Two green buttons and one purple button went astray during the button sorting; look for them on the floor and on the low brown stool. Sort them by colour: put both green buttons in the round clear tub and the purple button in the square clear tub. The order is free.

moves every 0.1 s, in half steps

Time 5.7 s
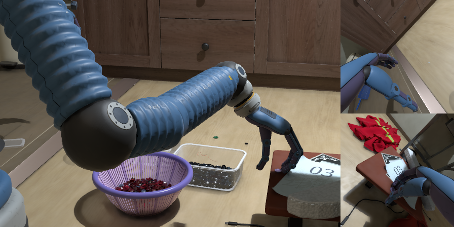C520 R558647554504600500597496478042t515513644i523569642m506570642r490571637e471582452 L412612721500600500472500404116t515527639i523389642m506389642r489388637e295582647

R500500498
R500500500
hold
R498498500
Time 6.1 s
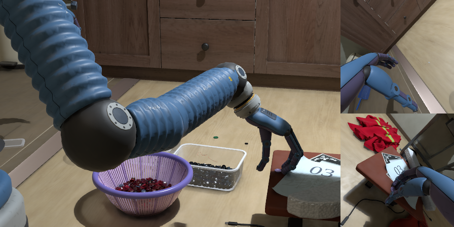C520 R558647554504600500597496478042t515513644i523569642m506570642r490571637e471582452 L412612721500600500472500404116t515527639i523389642m506389642r489388637e295582647

hold
R498500500
hold
R500496500
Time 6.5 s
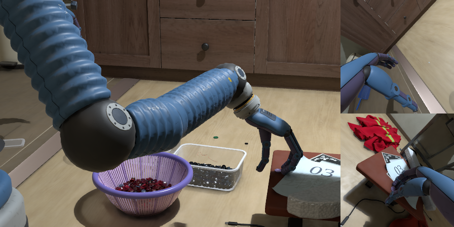C520 R558648554504600500597496478042t515513644i523569642m506570642r490571637e471583452 L412612721500600500472500404116t515527639i523389642m506389642r489388637e295582647

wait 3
Ri501501501
hold
hold
Rt500503500i500497500m500496500r500496500
R500498498t500504500i500494500m500495500r500495500
Rt500504500m500495500r500495500
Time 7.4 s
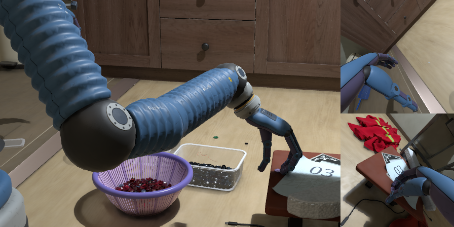C520 R558647554504600500597496478036t515515644i523567643m506566642r490567637e471583452 L412612721500600500472500404116t515527639i523389642m506389642r489388637e295582647

Rt500505500i500494500m500495500r500495500
Rt500505500i500494500m500495500r500495500
Rt500505500i500494500m500495500r500495500
Rt500505500i499494500m500495500r500495500
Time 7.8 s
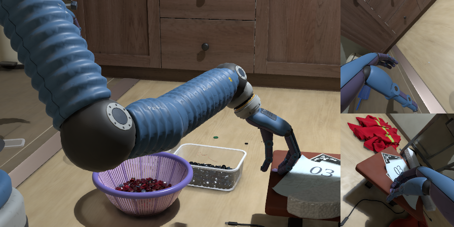C520 R559647554504600500597496478022t515522645i524560643m506559642r490560637e471583452 L412612721500600500472500404116t515527639i523389642m506389642r489388637e295582647

Rt500505500i499494500m500495500r500495500
Rt500505499i500493499m500495500r500495500
Rt500504499i500494499m500495500r500495500
Rt500505500i500494500m500495500r500495500
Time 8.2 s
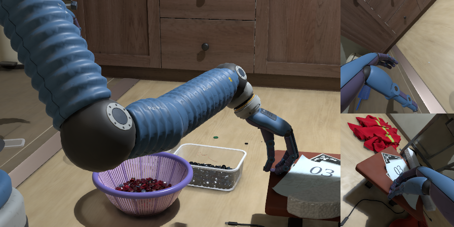C520 R558647554504600500597496478011t515528644i523553642m506554643r490553638e471583452 L412612721500600500472500404116t515527639i523389642m506389642r489388637e295582647

Rt500502500i499499500m500499499r500495500
Rt500503500
Rt500504500
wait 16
R500496500
R500494500
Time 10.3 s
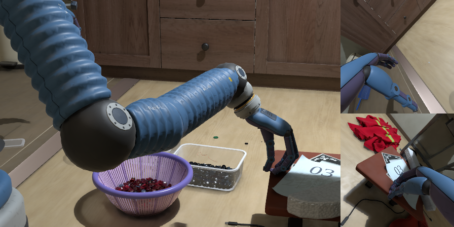C520 R558647554504600500598496478011t515528644i523553642m506554642r490549637e471583452 L412612721500600500472500404116t515527639i523389642m506389642r489388637e295582647

hold
R498494500
R498494498
R500492498
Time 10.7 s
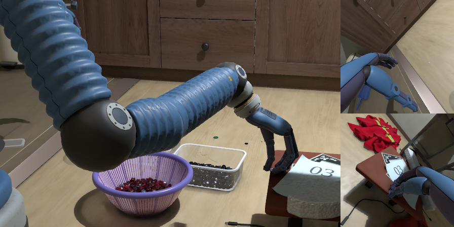C520 R558647554504600500597496478010t515529644i523553642m506555642r490549637e471583452 L412612721500600500472500404116t515527639i523389642m506389642r489388637e295582647

hold
R500492500t499502500i500498499m500497499r500499500
R500492500t500502500m500498500
Rt500502500
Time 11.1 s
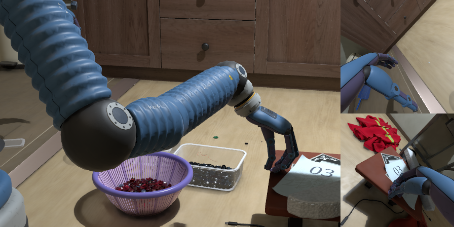C520 R558646554504600500597496478007t515530644i523552642m506553642r490549638e471582452 L412612721500600500472500404116t515527639i523389642m506389642r489388637e295582647

Rt500502500i500499500r500499500
Ri500499500m500499500
Rt500502500r500499500
Ri500499500r500499500
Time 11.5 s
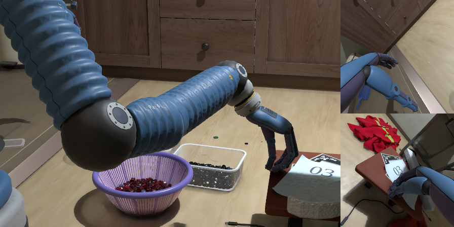C520 R559646554504600500597496478004t515532644i523551641m506552642r490547637e471582452 L412612721500600500472500404116t515527639i523389642m506389642r489388637e295582647

R498496500i500499500m500499500
hold
Rt500501500i500499500m500499500r500499500
hold
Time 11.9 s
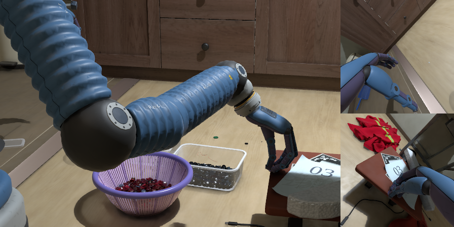C520 R558646554504600500597496478002t515533644i523550642m506551642r490547637e471582452 L412612721500600500472500404116t515527639i523389642m506389642r489388637e295582647

hold
R500494500t500497500i500503500m500503500r500504500
R502494498t500489501i501511501m500510501r500514501
R504494499500500502500t500483500i500516500m500515500r500519500
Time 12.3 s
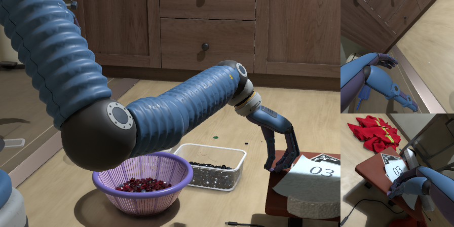C520 R559646554503600499597496478017t515526645i523557642m506558642r490556638e471582452 L412612721500600500472500404116t515527639i523389642m506389642r489388637e295582647

R506494499501502504500t500486500i500513500m500513500
R511494498500502508500i500507500r500509499
R515496495502500513500m500502500r500504500
R517496495504500513500
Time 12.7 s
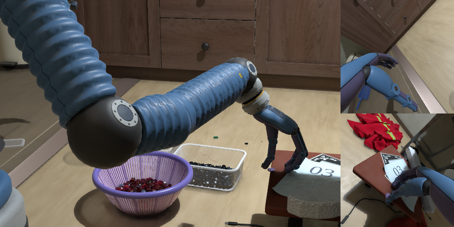C520 R561646554496600501597504477037t515515644i523567642m506568642r490568637e473582453 L412612721500600500472500404116t515527639i523389642m506389642r489388637e295582647

R515498495502500509500
R509498496501500504500
R502496498
hold
hold
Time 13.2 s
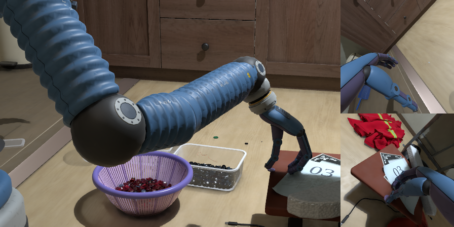C520 R563646553493600501597507477037t515515644i523567642m506568642r490568637e475581454 L412612721500600500472500404116t515527639i523389642m506389642r489388637e295582647

Rt500497499i501499500m500499500r500499500
Rm501499500r499497499
Rt500497500
Ri501499500m500499500r499497499
Rt499497500
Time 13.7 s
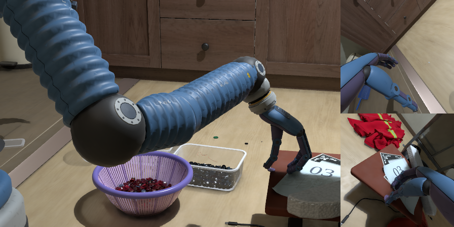C520 R562646553493600501597507477039t515512644i525566642m506566642r488564636e475581454 L412612721500600500472500404116t515527639i523389642m506389642r489388637e295582647

Rt499497499i501499500m500499500r500498500
Rt499497499i501499500m500499500
Rr500498500
Ri500499500m500499500
Rt500497499i500499500r500498500
Ri500499500m500499500r500498500
Ri500499500m500499500
Rt499495499i498489499m500489498r501488497
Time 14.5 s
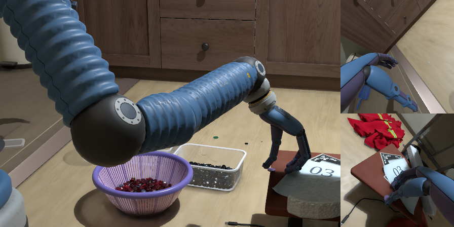C520 R562646553493600501597507477038t514510644i526563642m506563642r488560636e475581454 L412612721500600500472500404116t515527639i523389642m506389642r489388637e295582647

R496496499m500489498r501488497
R494496501i498489498m499489498r501488497
R494496501t500498500i498489497m499489497r501491497
hold
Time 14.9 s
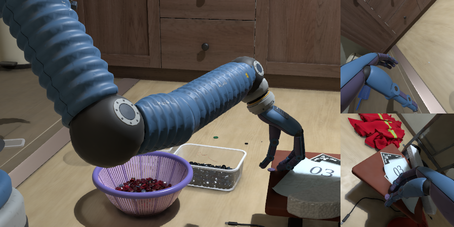C520 R562646553493600501597507477025t513507644i523546639m506547638r490543632e474582454 L412612721500600500472500404116t515527639i523389642m506389642r489388637e295582647

hold
hold
Rt500497499
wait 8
R498498500500500498500
R496500501499500494500
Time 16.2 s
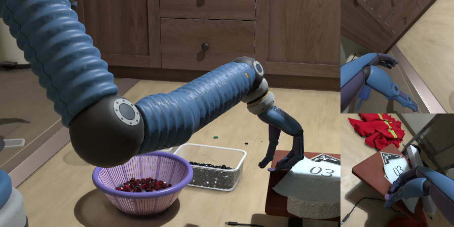C520 R562646553494600501597507477025t514505643i522544638m505544638r490542631e474582454 L412612721500600500472500404116t515527639i523389642m506389642r489388637e295582647

R495502503498500491500
R495504503498500491500
R497504504
hold
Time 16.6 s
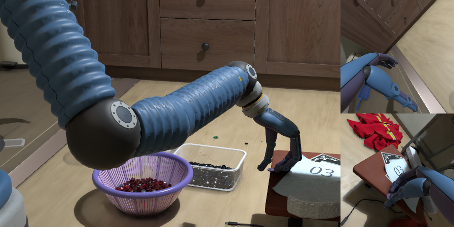C520 R561648554499600500597501477025t514505643i522544638m505544638r490542631e473583454 L412612721500600500472500404116t515527639i523389642m506389642r489388637e295582647

R498498500
hold
R500498500
R500498500
hold
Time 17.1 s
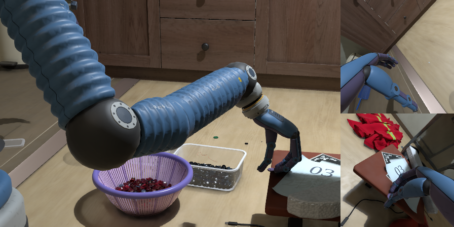C520 R561648554499600500597501477024t514505643i522543638m505544638r490542631e473583454 L412612721500600500472500404116t515527639i523389642m506389642r489388637e295582647

R500496500
hold
hold
R498496500
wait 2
Ri499498499m500498499r500498499
hold
Rm500498499r500498499
Rm500498499r500498499
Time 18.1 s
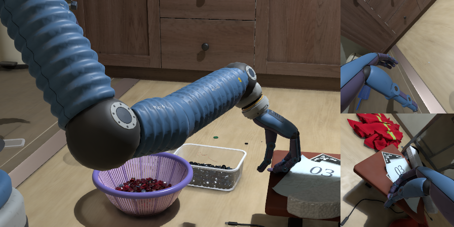C520 R561648554499600500597501477023t514505643i521542637m505542637r490540630e473583454 L412612721500600500472500404116t515527639i523389642m506389642r489388637e295582647

Rm500498499r500498498
Rr500498498
Rm500499499r500498498
hold
Rr500498499
Rm500500499r500499499
hold
Rm500500499
Ri500499499m500499499r500500499
hold
Rr500499499
Rr500499499
hold
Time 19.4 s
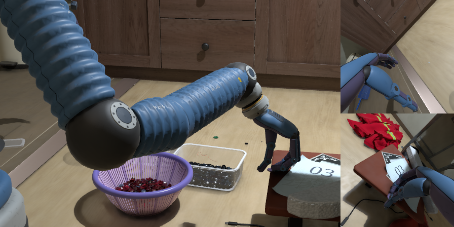C520 R561648554499600500597501477021t514505643i521541636m505539633r490535625e473583454 L412612721500600500472500404116t515527639i523389642m506389642r489388637e295582647

hold
Rr500500499
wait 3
Ri500499499
hold
Ri500499499
Ri499499499
hold
Ri500499499
Ri500499499
Ri500499499
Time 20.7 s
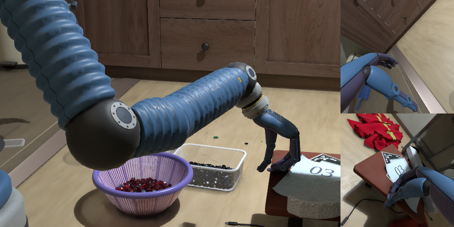C520 R561648554499600500597501477019t514505643i520538633m505539633r490535624e473583454 L412612721500600500472500404116t515527639i523389642m506389642r489388637e295582647

Ri500499499
Ri500499499
hold
Ri500499499
hold
R504496499502500509500
R508498500505500517500
R512498500506500522500
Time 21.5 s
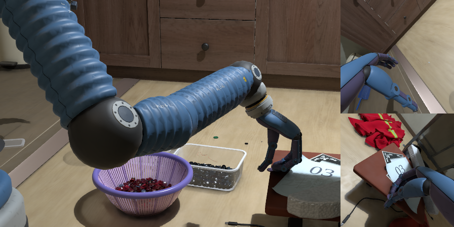C520 R561649554492600502597508477019t514505643i521537632m505539633r490535624e474583455 L412612721500600500472500404116t515527639i523389642m506389642r489388637e295582647

R512498500506498522500
R508496500505498515500
hold
R498496500500500500500
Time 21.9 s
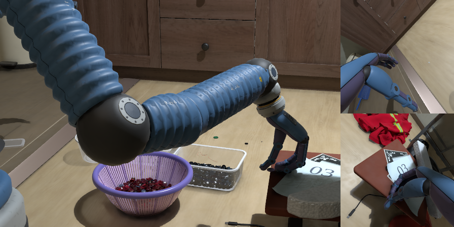C520 R563649554481598505596519479019t514505643i521537632m505539633r490535624e476582457 L412612721500600500472500404116t515527639i523389642m506389642r489388637e295582647

hold
hold
R498496498
R499498496
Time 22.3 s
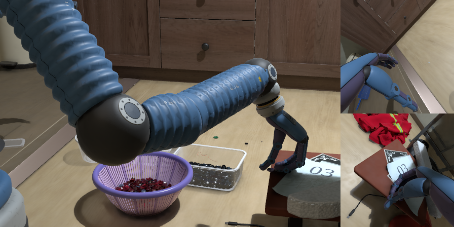C520 R562649554482598504596519479019t514505643i521537632m505539633r490535624e476582457 L412612721500600500472500404116t515527639i523389642m506389642r489388637e295582647

R499498496
R498498498
R500498500
R500498500
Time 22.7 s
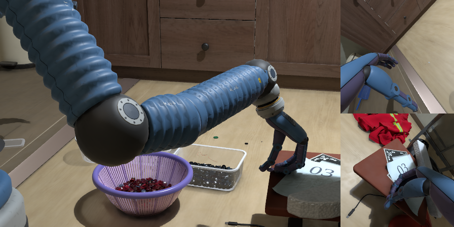C520 R562650554482598504596519479019t514505643i521537632m505539633r490535624e476582456 L412612721500600500472500404116t515527639i523389642m506389642r489388637e295582647

R500498500
R498498500
R500496500
Rm500501500
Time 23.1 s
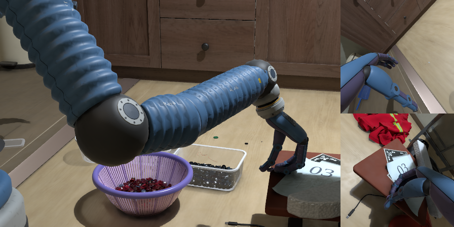C520 R562650554482598504596519479018t514505643i521537632m505539633r490535624e476582456 L412612721500600500472500404116t515527639i523389642m506389642r489388637e295582647

hold
R498496500
hold
hold
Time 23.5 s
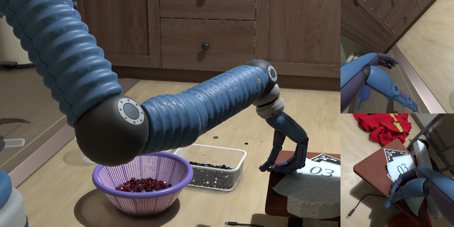C520 R562650554482598504596519479019t514505643i521537632m505539632r490535624e476582456 L412612721500600500472500404116t515527639i523389642m506389642r489388637e295582647

hold
Rt499497499
hold
hold
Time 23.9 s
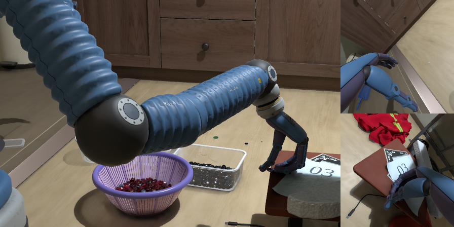C520 R562650554482598504596519479019t513504643i521537632m505539632r490535624e476582456 L412612721500600500472500404116t515527639i523389642m506389642r489388637e295582647

Rt500497499
hold
hold
Rt500497499
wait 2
R498492500500502498500t499495499
R496490499499502496500
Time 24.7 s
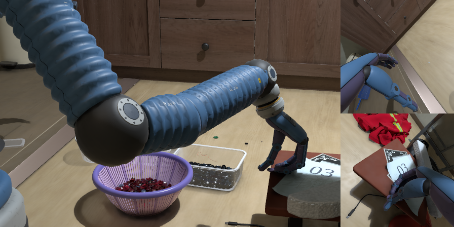C520 R562650554482598504596519479022t513501643i521537632m505539632r490535624e476582456 L412612721500600500472500404116t515527639i523389642m506389642r489388637e295582647

R492490500496502489500
R489492502495500483500
R492494500498500487500
R496494501499500494500
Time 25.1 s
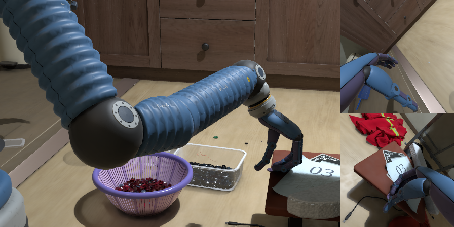C520 R561649554490600502597510477026t512497642i521537632m505540633r490535624e473583455 L412612721500600500472500404116t515527639i523389642m506389642r489388637e295582647

R500494500500500498500
hold
Ri501504504m500504505
hold
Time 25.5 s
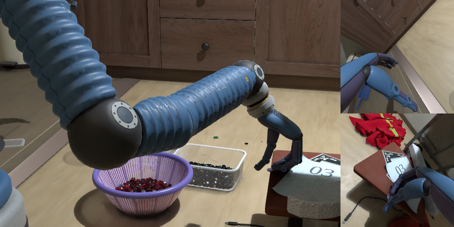C520 R561648554492600502597509477027t512497642i521538633m505541634r490535624e473583455 L412612721500600500472500404116t515527639i523389642m506389642r489388637e295582647

Ri500503503
hold
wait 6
Rt499494502
hold
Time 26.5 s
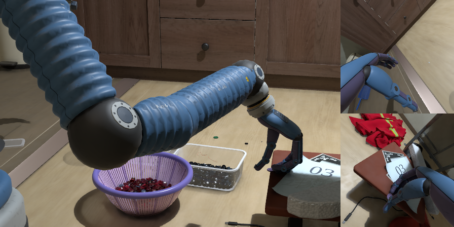C520 R561648554492600502597509477030t512497642i521541636m505543638r490535624e473583455 L412612721500600500472500404116t515527639i523389642m506389642r489388637e295582647

Rt499493500
Rt499488497
Rt499488497
Rt499490497
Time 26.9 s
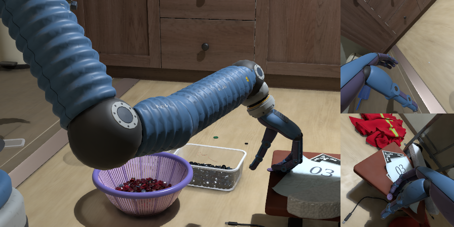C520 R561648554492600502597509477044t511483642i521541636m505543638r490535624e473583455 L412612721500600500472500404116t515527639i523389642m506389642r489388637e295582647

hold
hold
hold
R502494500498500489500
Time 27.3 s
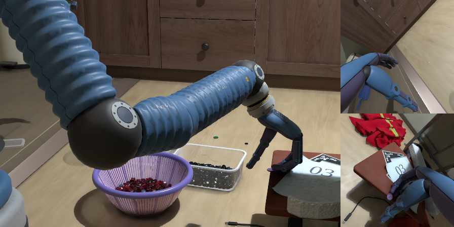C520 R561648554492600502597508477050t510478640i521541636m505543638r490535624e473583455 L412612721500600500472500404116t515527639i523389642m506389642r489388637e295582647

R504490499494500478500
R502490498493500472500
R500492500494500470500
R500494500494500468500e486508499
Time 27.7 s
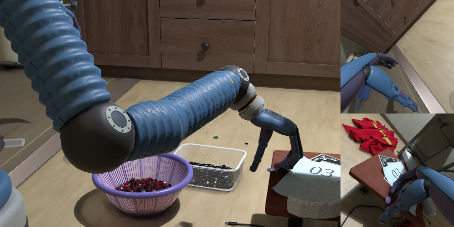C520 R563647554513599497597487477050t510478640i521541636m505543638r490535624e470584454 L412612721500600500472500404116t515527639i523389642m506389642r489388637e295582647

R502492500494500470500
R502492500496500481500
hold
hold
